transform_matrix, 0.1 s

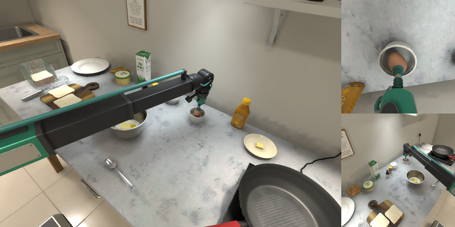R 990 -311 61, 0 0 -100, 0 100 0, 0. Camera 282 -612 650, 64 43 -64, 60 -80 6
matrix: -1.000 0.000 0.000 0.990 0.000 1.000 0.000 -0.311 0.000 0.000 -1.000 0.061; gripper: 0.000

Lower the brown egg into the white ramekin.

matrix: -1.000 0.000 0.000 0.990 0.000 1.000 0.000 -0.311 0.000 0.000 -1.000 0.051
